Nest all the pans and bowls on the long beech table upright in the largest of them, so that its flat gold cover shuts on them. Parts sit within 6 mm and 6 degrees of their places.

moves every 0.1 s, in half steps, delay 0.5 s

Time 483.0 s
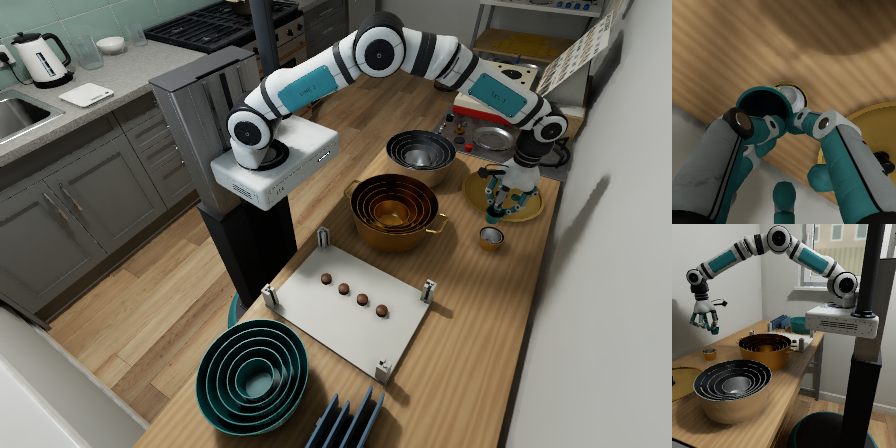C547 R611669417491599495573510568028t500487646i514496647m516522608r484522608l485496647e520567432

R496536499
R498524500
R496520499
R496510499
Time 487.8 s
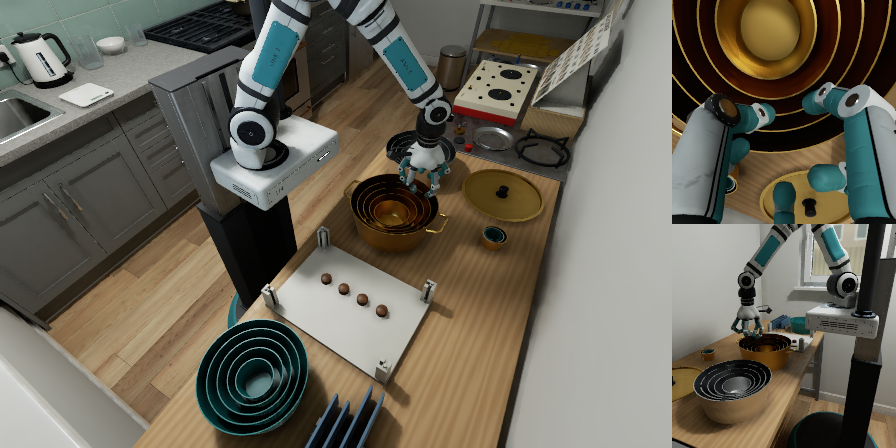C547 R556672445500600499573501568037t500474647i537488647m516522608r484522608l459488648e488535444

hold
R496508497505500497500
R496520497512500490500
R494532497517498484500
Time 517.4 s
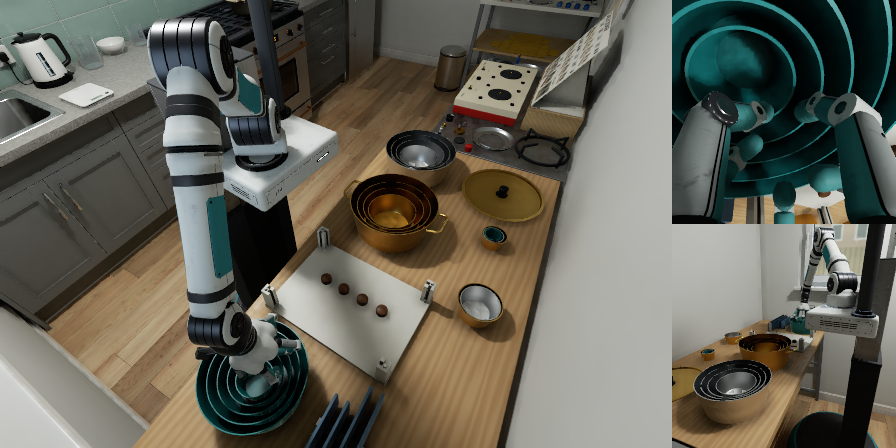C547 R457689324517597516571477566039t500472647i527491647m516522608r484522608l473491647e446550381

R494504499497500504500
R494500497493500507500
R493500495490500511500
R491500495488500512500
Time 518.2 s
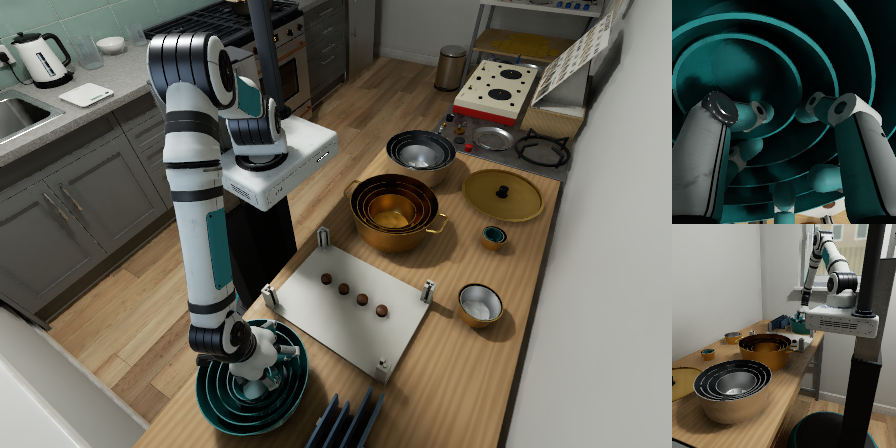C547 R456694322515598514572479567039t500472647i527491647m516522608r484522608l473491647e446554377

Rt500510500
Rt500512501
Rt500513500
Rt500509499
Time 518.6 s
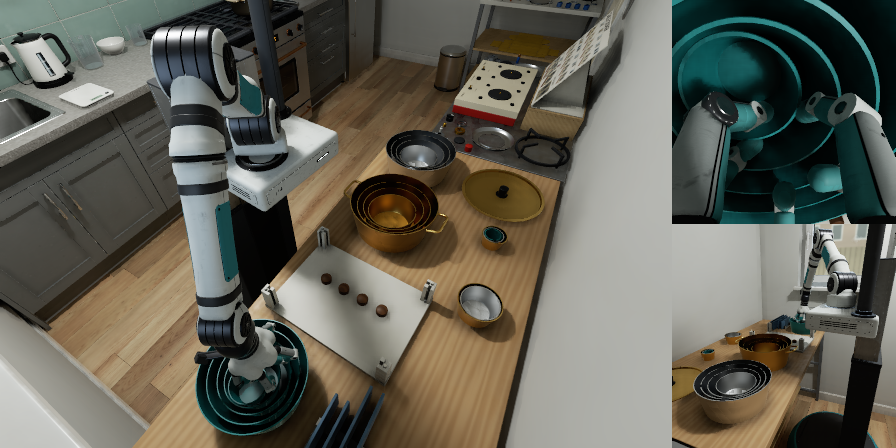C547 R454694320508599507573489568039t500472647i527491647m516522608r484522608l473491647e447552379

Rt500511497
Rt500514496
Rt500517494i499498500l500497500
Rt500517492i499495500l500494500
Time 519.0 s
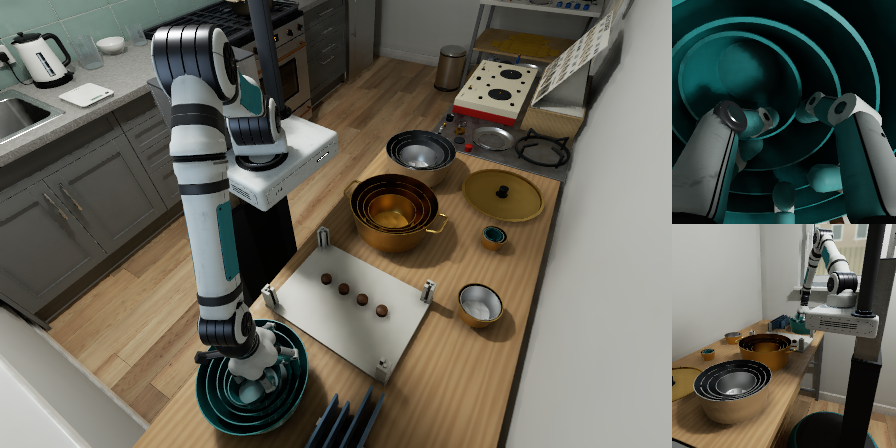C547 R454694320508599507573490568033t500481648i527491647m516522608r484522608l473491647e447552379

Rt500515491i498491500l501490500
Rt500512489i498487500l501487500
hold
hold
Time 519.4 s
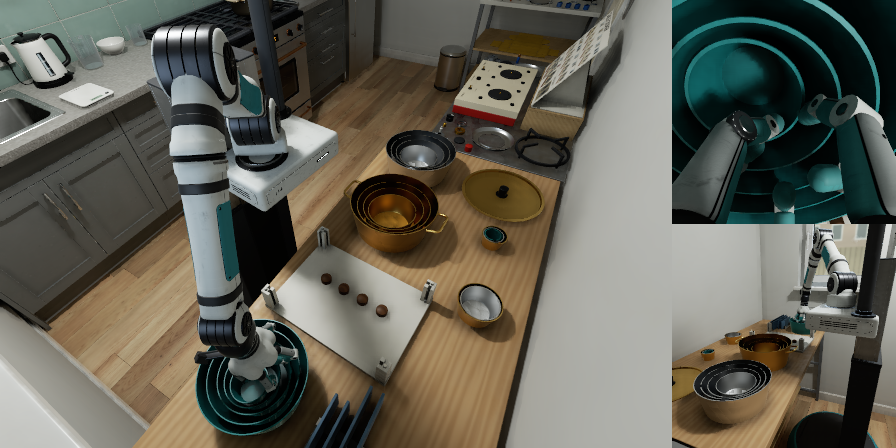C547 R454694320508599507573490568028t500487648i528494646m516522608r484522608l473494646e447552379

R500488502
R501474504
R503460507
R503452507
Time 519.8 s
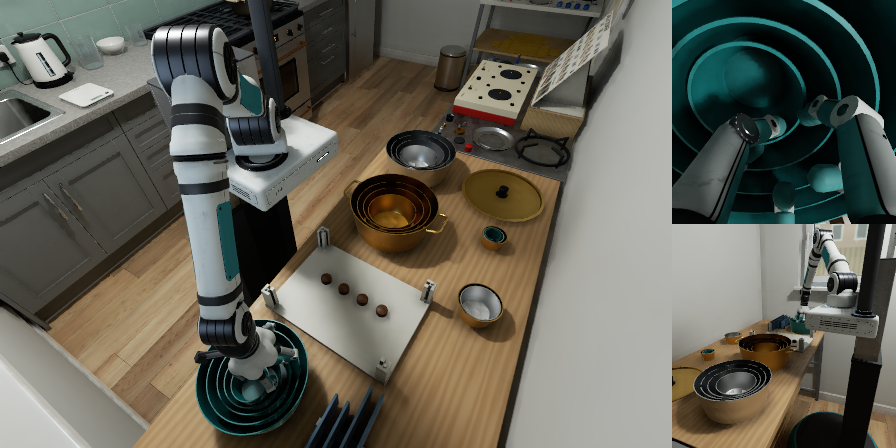C547 R454694320507599507573490568028t500488647i528494646m516522608r484522608l471494646e447552379

R503454505
R503462505
R501476504
hold
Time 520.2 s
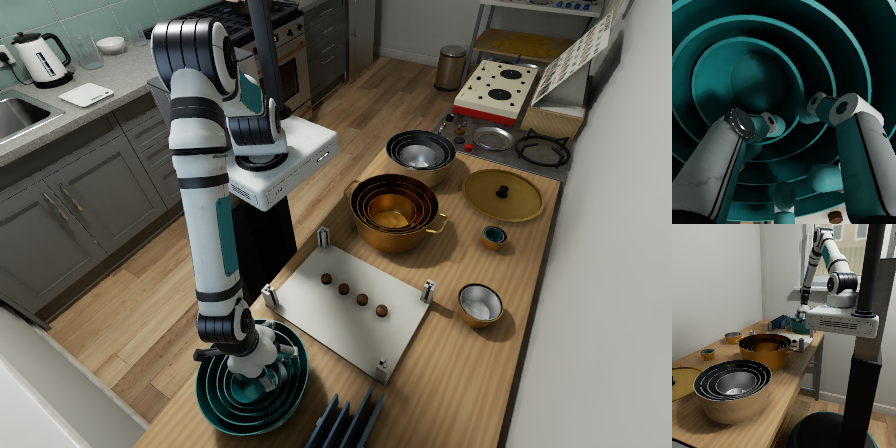C547 R454691321508599507573490568028t500488646i528492646m516522608r484522608l470492647e447550380

hold
hold
R502474502
R508450503
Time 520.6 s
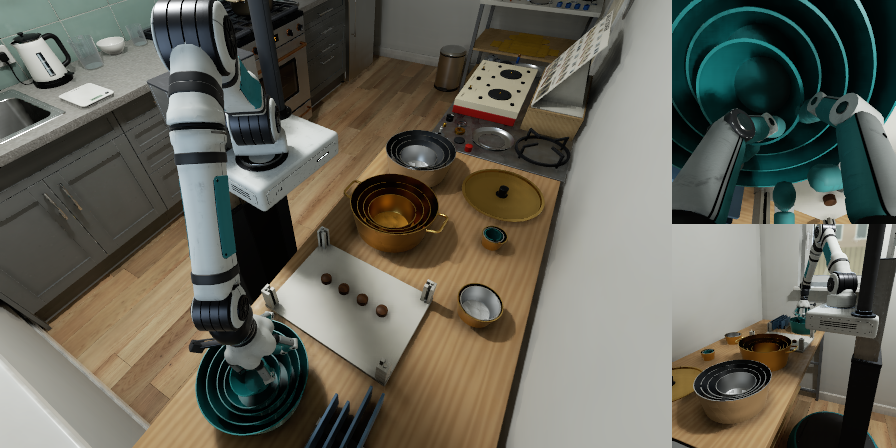C547 R455682321508599507573490568028t500488646i528492646m516522608r484522608l469491647e448545386

R529434511
R553434521500500502500
R581454529497500504500
R598480534495500505500
R606494535495500505500
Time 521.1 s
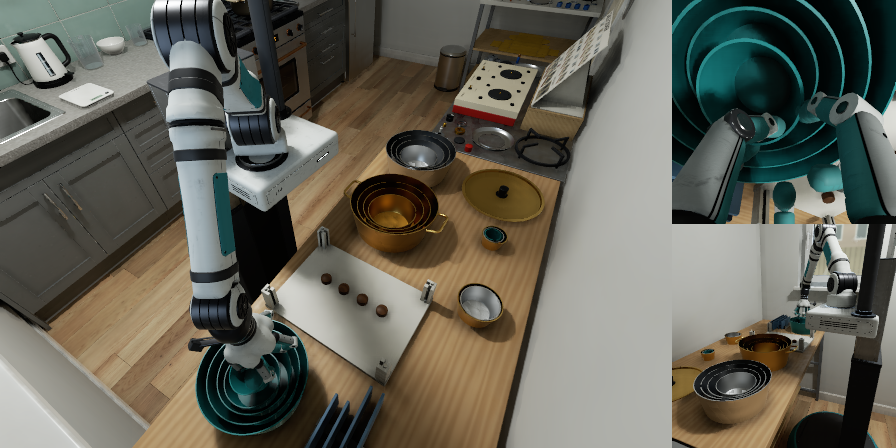C547 R455680322508599507573489568028t500488646i528492646m516522608r484522608l469491647e448544387

R606498535497500506500
R604498534497500504500
R604498536495500503500
R604498536495500503500
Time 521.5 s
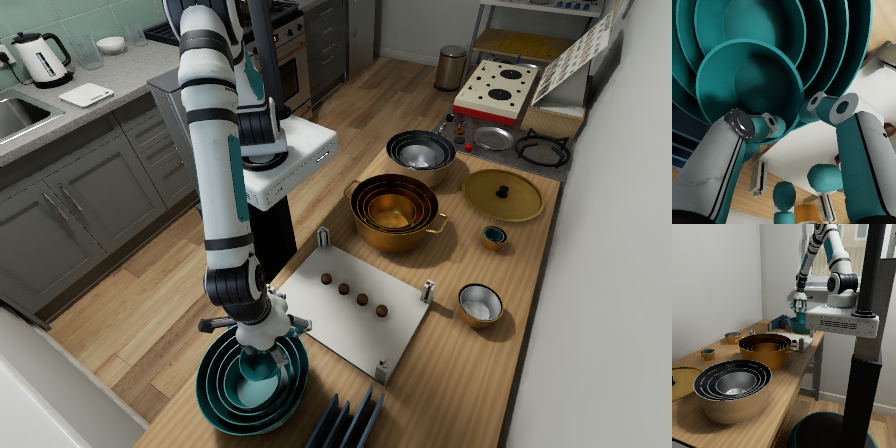C547 R466668325506600506573491568028t500488646i528492647m516522608r484522608l469491647e452538397

R604498536497500504500
R604498534497500504500
R604498534495500503500
R604498534495500503500
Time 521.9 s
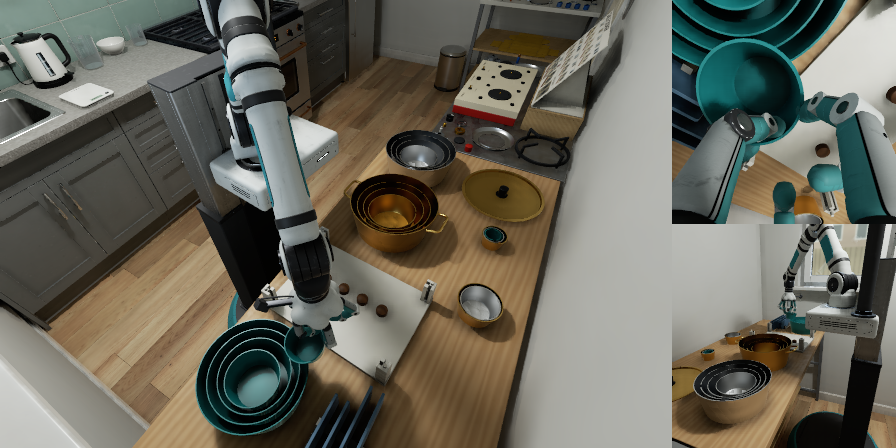C547 R489667332502600503573497568028t500488646i529492647m516522608r484522608l469491647e461536401

R604498536
R604498534498500502500
R604498534495500503500
R604498534495498503500
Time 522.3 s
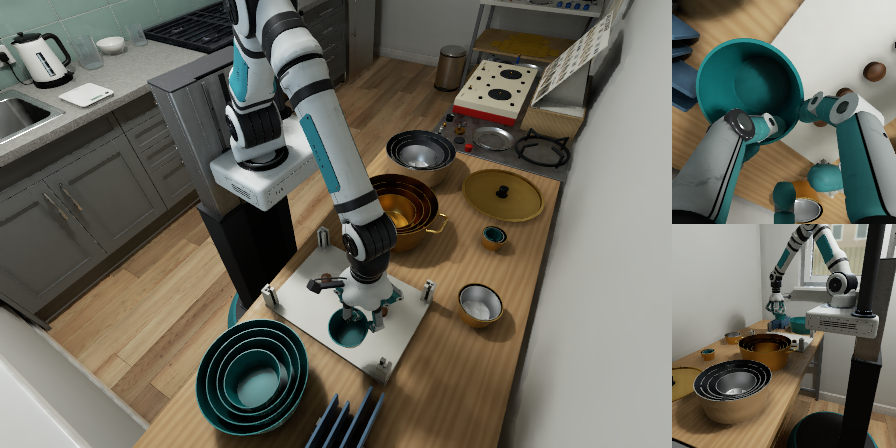C547 R512667340498600500573502568028t500488646i529492647m516522608r484522608l469491647e471537404

R604498534495498503500
R604498534495500503500
R604498534497500504500
R602498534497500504500
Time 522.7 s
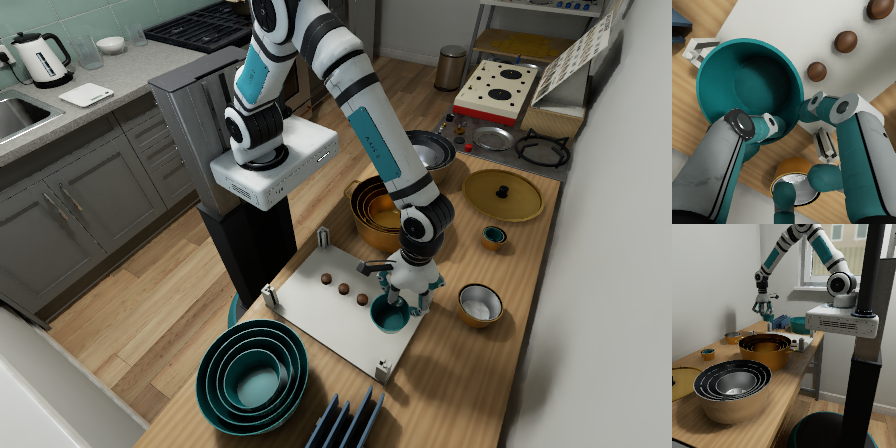C547 R535667348495600497573506568028t500488646i529492647m516522608r484522608l469491647e482541406

R602500532495500503500
R602502532495500503500
R598510534495500503500
R581540527495500503500
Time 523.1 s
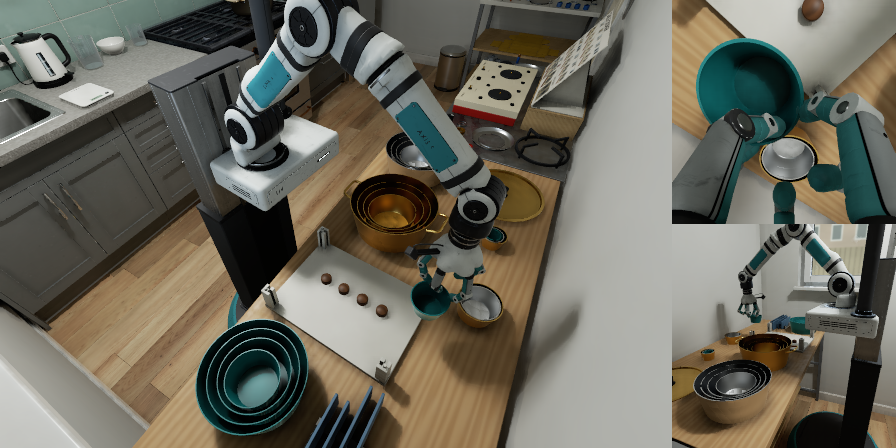C547 R558667355491599493573511568028t500488646i529492647m516522608r484522608l469491647e494548409

R556570519
R527584508
R506580501
R496560499
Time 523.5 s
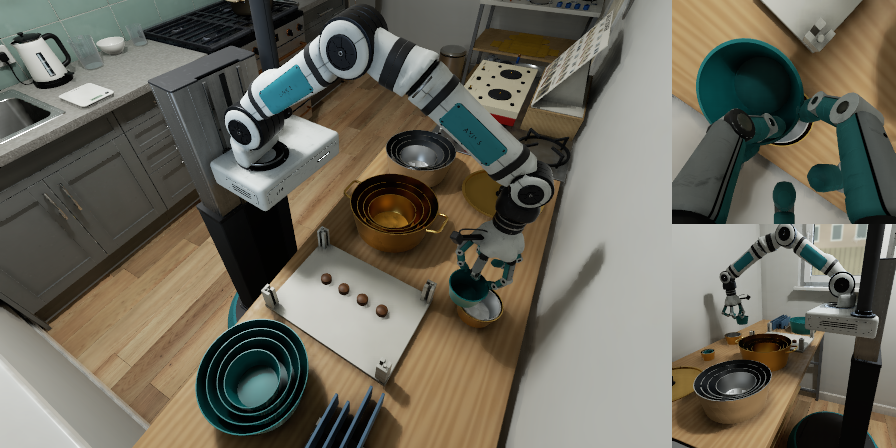C547 R581667363488599490572516567028t500488646i529492647m516522608r484522608l469491647e508559411

R496540499
R496526499
R496520499
R496510499
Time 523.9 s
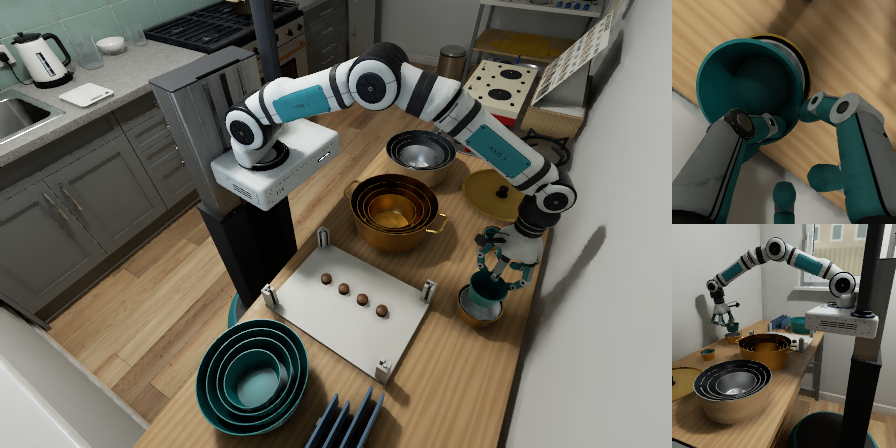C547 R594681367485598488572519567028t500488646i529492647m516522608r484522608l469491647e519575411

R498502500
Rt500500501i498499500l505500500
Rt500503500i496499500l509500499
Rt500506498i494499499l512500498
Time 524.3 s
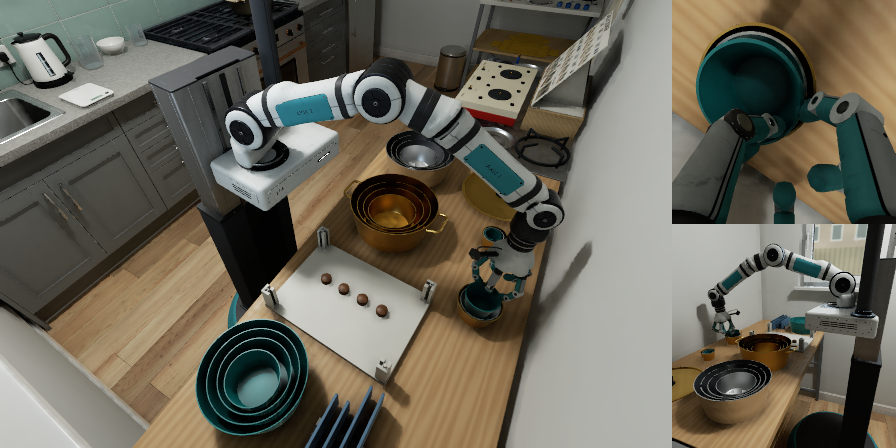C547 R594691367486598488572518567028t500488646i529492647m516522608r484522608l469491647e521580410

Rt500510494i492498498l514499497
R496500501t500487500i509494500l495495499
Rt500489499i507494499l494494498
Rt500493495i506494498
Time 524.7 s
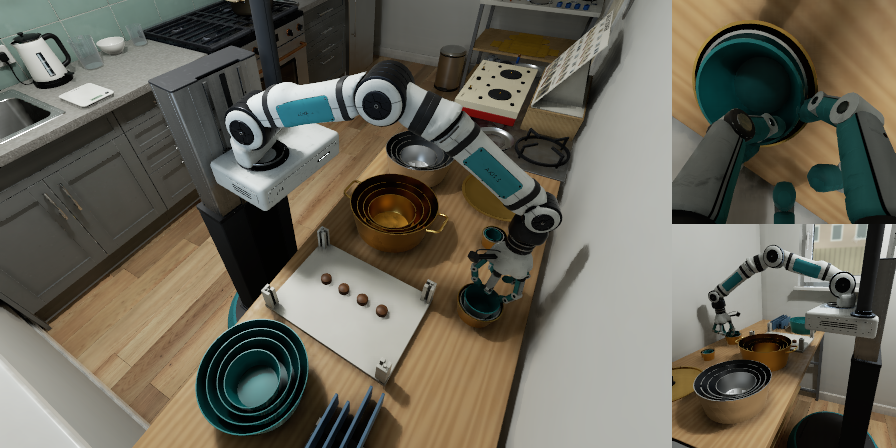C547 R594693367486598488572518567028t500488646i529492647m516522608r484522608l469491647e521581410

Rt500490496i508497499l491497499
Rt500489500i505500501l493500501
Rt500492504i503501501l496501501
Rt500498503
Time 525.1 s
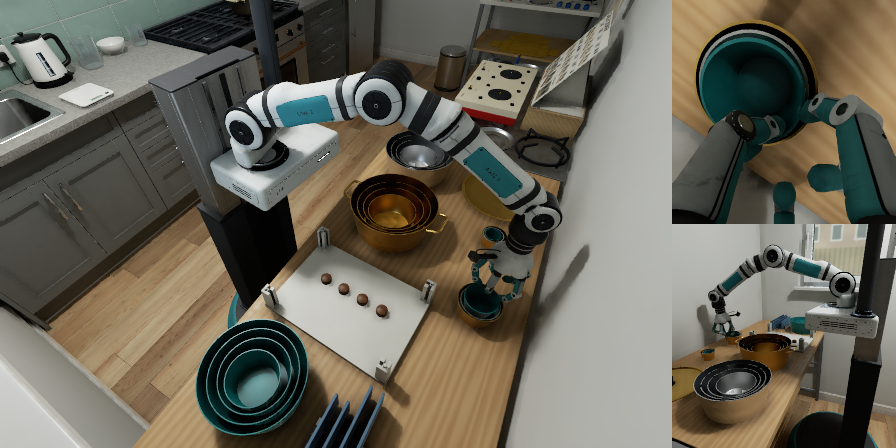C547 R594693367486598488572518567029t500486646i530492647m516522608r484522608l471492648e521581410

Rt500502502i499502500l500502501
hold
Ri499501500l499503501
hold
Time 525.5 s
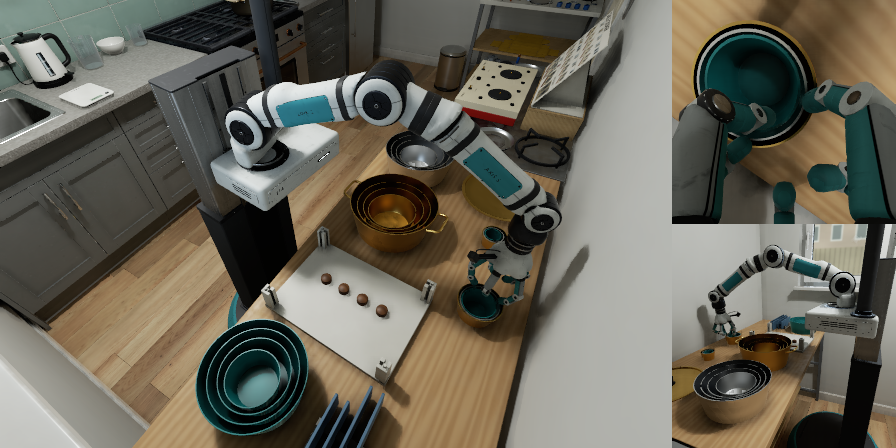C547 R594693367486598488572518567039t500472643i539486646m516522608r484522608l462487646e521581410

Ri500499500l498503500
Rl497502500
R499486504l497502499
R502462512l497500499
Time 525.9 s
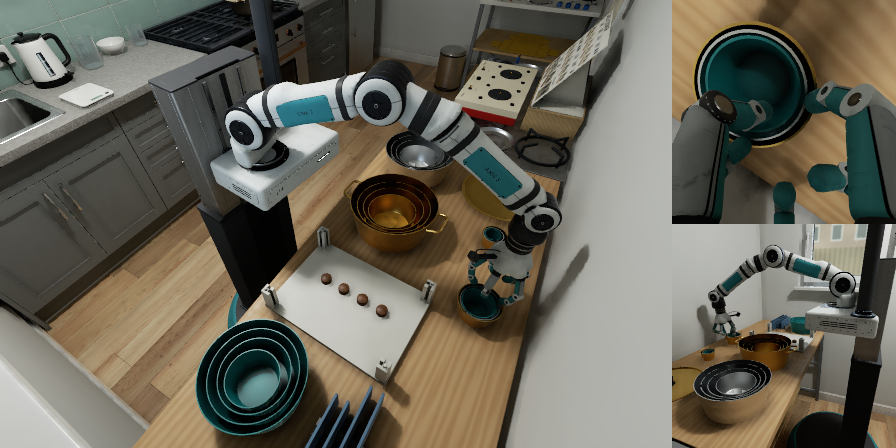C547 R594693367486598488572518567039t500471647i538488647m516522608r484522608l462487647e521581410

R511454532503500496500l499498499
R523466560505500495500l501498500
R530482580507500493500
R535492588507500493500
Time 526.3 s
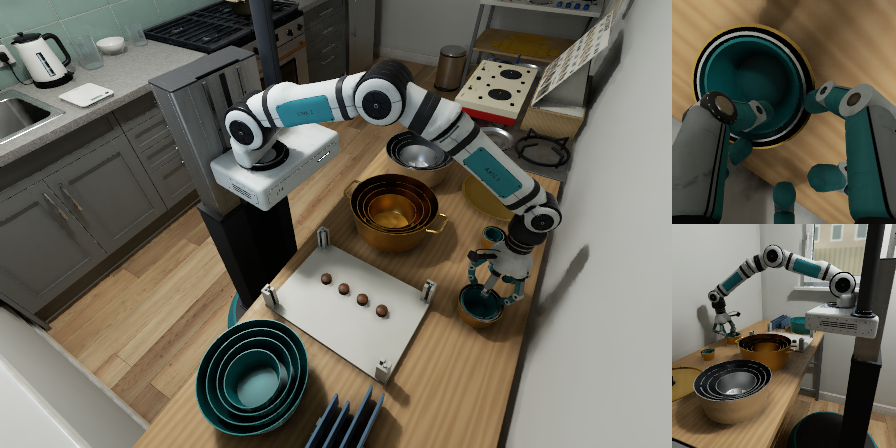C547 R594693367486598488572518567039t500471647i538488647m516522608r484522608l461489647e521581410

R535496588507500493500l501499500
R535498588507500493500
R535498588507500491500
R537498589507500491500
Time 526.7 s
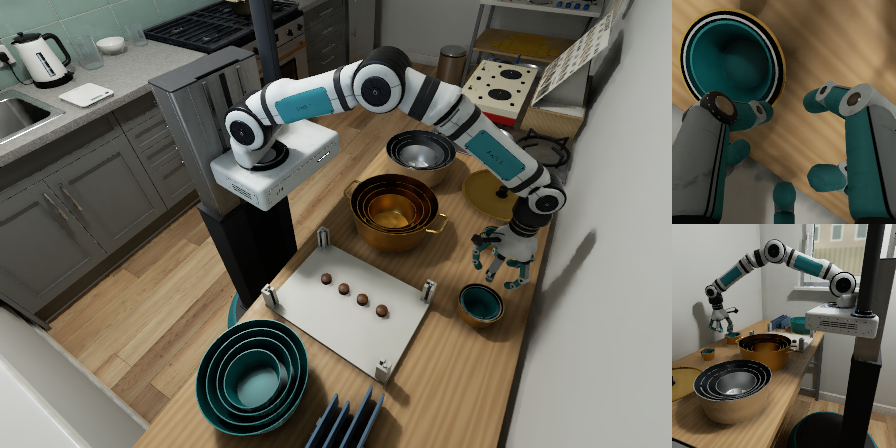C547 R598685377489599490572515567039t500471647i538488647m516522608r484522608l460488646e520576414

R533498584507500493500
R529498573505500493500
R520504554505500495500
R510514530503500496500
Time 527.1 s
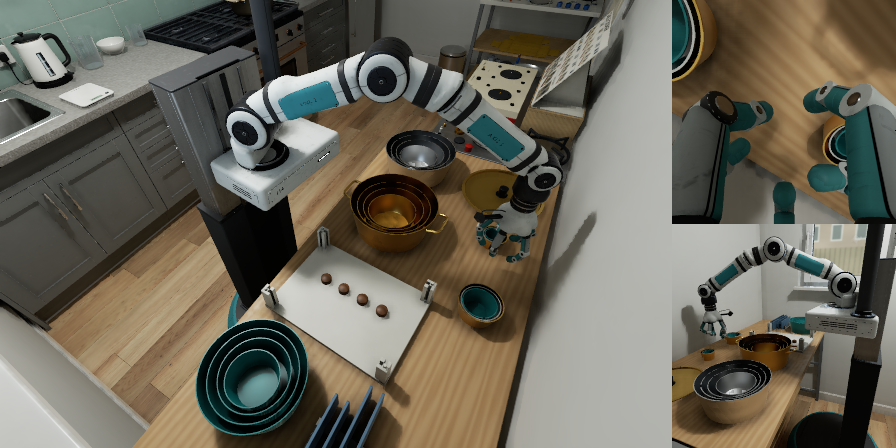C547 R606685396494600495573508568039t500471647i538488647m516522608r484522608l461487647e522575422

R502516512
hold
hold
hold
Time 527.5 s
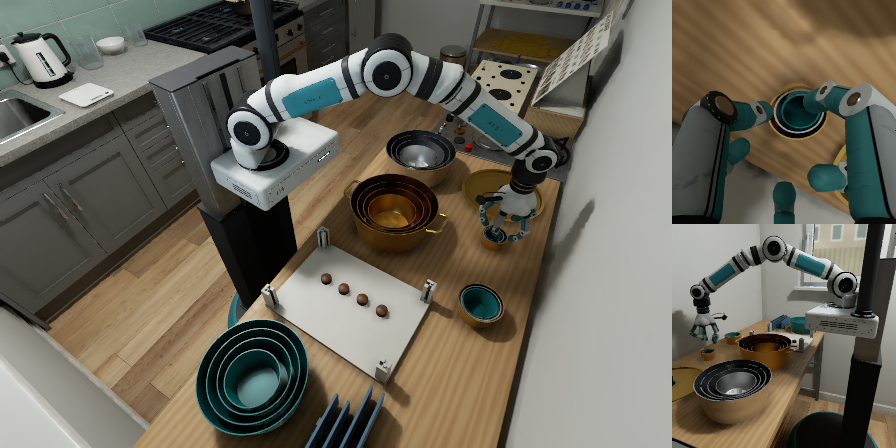C547 R614685414499600499573501568039t500471647i538488647m516522608r484522608l461487647e524575429

hold
hold
R496498497
R494498497
hold
